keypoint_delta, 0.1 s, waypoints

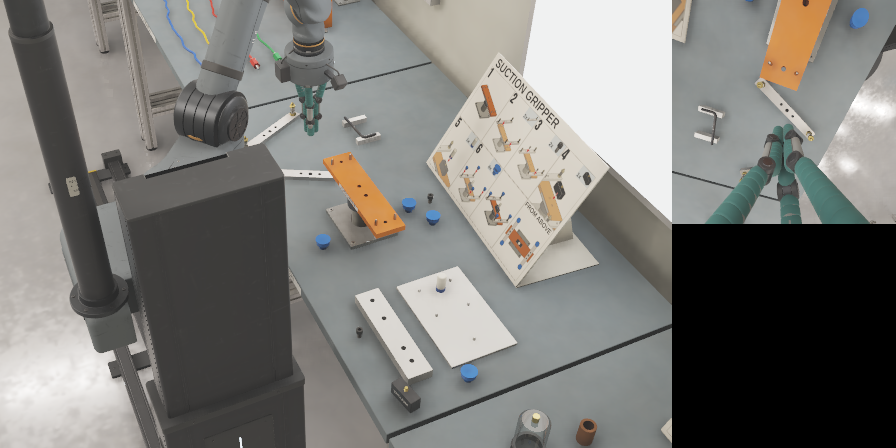R -50 1141 1557, 1 100 0, -6 0 -100, 2. Base. Camera 1273, 0 67 74, 100 0 0

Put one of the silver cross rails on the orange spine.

R498540501501500540496500460
